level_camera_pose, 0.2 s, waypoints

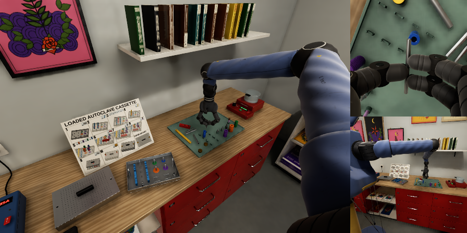R 212 661 824, 7 100 -3, -89 7 45, 0, tips 0 -12 159, 15 8 160, -15 9 160. Base. Camera 755, 0 59 81, 100 0 0
R553665456507600497411507545000t500500500i500500500m500500500 B500500500

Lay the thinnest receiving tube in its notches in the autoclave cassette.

R541665445508600497402508516000t500505497i500496497m500497498
